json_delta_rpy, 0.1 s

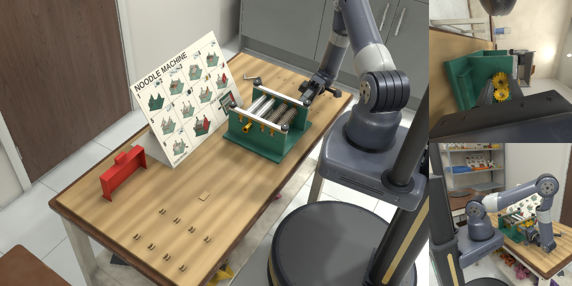R 317 -86 849, 11 99 0, -26 3 97, 33. Base. Camera 5 1105 1791, 35 -64 -69, -87 -49 1

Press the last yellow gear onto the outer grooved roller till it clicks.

{"arm": {"position": {"x": 0.1, "y": 1.7, "z": -0.3}, "grip": 0.00}}
